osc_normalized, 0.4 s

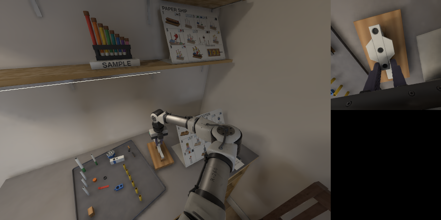R 783 42 115, 0 0 -100, 37 -93 0, 23. Base. Head 0 31. Camera 260 0 698, 85 0 -52, 0 -100 0

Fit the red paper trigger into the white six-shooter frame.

[-0.113, 0.151, 0.118, 0.001, -0.002, -0.207, 0.53, 0.000, 0.000, 0.000, 0.000, 0.000]
